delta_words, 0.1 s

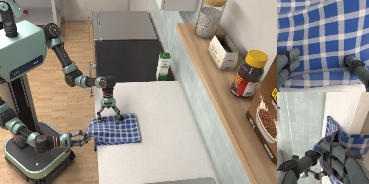R -172 1221 923, 95 9 31, -4 99 -16, 0, tips 0 -8 146, 12 3 147, -12 3 148. L -66 1264 1092, 8 90 -43, -100 6 -6, 84, tips 0 51 146, 12 -50 147, -12 -50 146. Camera 2194, 6 68 73, 100 -9 0

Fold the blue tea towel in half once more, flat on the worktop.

R left 2 down 13 tipaway 1 tipleft 2t500518491i500486493m500484492 L down 1 tipaway 0 open 1t500500500i500500500m500500500
